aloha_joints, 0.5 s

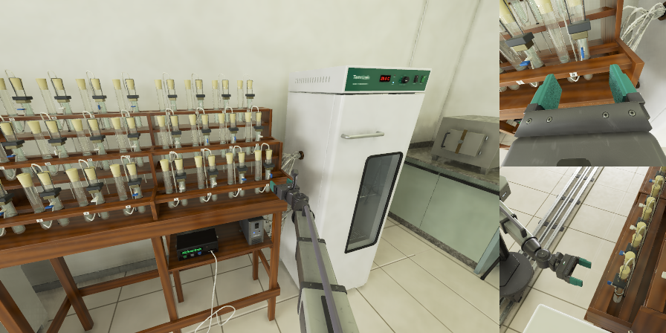R joints 26 131 131 91 -25 -90, 830 -290 1228, 100 -1 0, -1 -100 0, 81. Torso joints 757. Base. Head -19 22. Camera 43 140 1676, 88 -30 -37, -32 -95 0
[0.449, 0.131, 0.131, 1.581, -0.438, -1.579, 0.86, 0.757, 0.000, 0.000, 0.000, -0.329, 0.382]

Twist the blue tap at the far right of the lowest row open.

[0.475, 0.114, 0.114, 1.581, -0.465, -1.579, 1.00, 0.757, 0.000, 0.000, 0.000, -0.329, 0.382]
